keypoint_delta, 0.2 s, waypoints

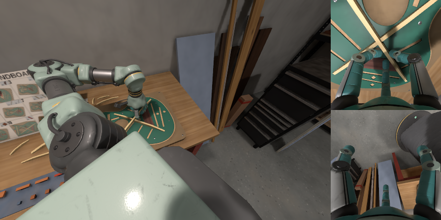R 430 310 -71, 0 100 0, -91 0 42, 142, tips 0 -82 147, 71 41 147, -71 41 147. L -151 482 378, -11 99 1, -90 -10 43, 19, tips 0 17 146, 15 -9 146, -16 -9 147. Base. Head 45 50. Camera 530, 0 77 64, 100 0 0

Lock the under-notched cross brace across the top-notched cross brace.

R500500500i500500500m500500500 L500500500504500497496499501t500500500i501500500m500500500 B500500500
